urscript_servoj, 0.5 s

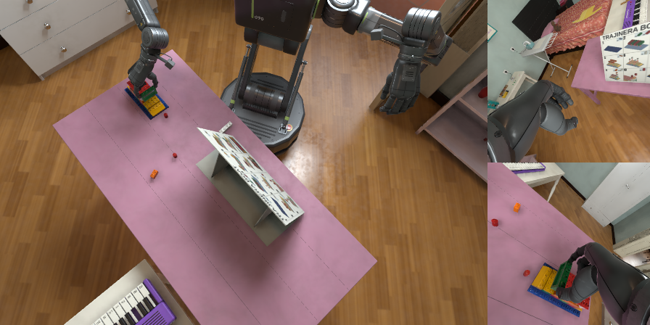R joints 101 80 -106 126 47 -73 85, 437 -377 126, 0 1 -100, 87 -49 0, 39, tips 16 10 124, 16 82 125, 6 45 63, -10 43 56, -22 42 51. L joints 93 79 -38 112 81 -109 39, 390 428 408, 0 -1 -100, -97 -25 0, 26, tips 15 -26 124, 21 -67 126, 4 -67 125, -12 -68 122, -28 -70 109. Torso joints 218. Base. Camera 1014 186 1223, -35 -9 -93, -32 95 3
servoj([1.7663, 1.3989, -1.8476, 2.2026, 0.8129, -1.2823, 1.4769]) # right
rq_move(152) # right
set_thumb([0.016, 0.010, 0.124]) # right
set_index([0.016, 0.082, 0.125]) # right
set_middle([0.006, 0.045, 0.063]) # right
set_ring([-0.010, 0.043, 0.056]) # right
set_little([-0.022, 0.042, 0.051]) # right
servoj([1.6314, 1.3830, -0.6591, 1.9514, 1.4115, -1.9029, 0.6755]) # left
rq_move(186) # left
set_thumb([0.015, -0.026, 0.124]) # left
set_index([0.021, -0.067, 0.126]) # left
set_middle([0.004, -0.067, 0.125]) # left
set_ring([-0.012, -0.068, 0.122]) # left
set_little([-0.028, -0.070, 0.109]) # left
set_torso([0.218])
set_base([0.000, 0.000, 0.0000])

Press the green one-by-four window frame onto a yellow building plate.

servoj([1.6724, 1.3744, -1.8844, 2.1621, 0.7099, -1.2049, 1.5443]) # right
rq_move(193) # right
set_thumb([0.017, 0.039, 0.119]) # right
set_index([0.018, 0.053, 0.119]) # right
set_little([-0.021, 0.042, 0.051]) # right
set_ring([-0.012, -0.069, 0.122]) # left
set_base([0.000, 0.000, 0.0001])
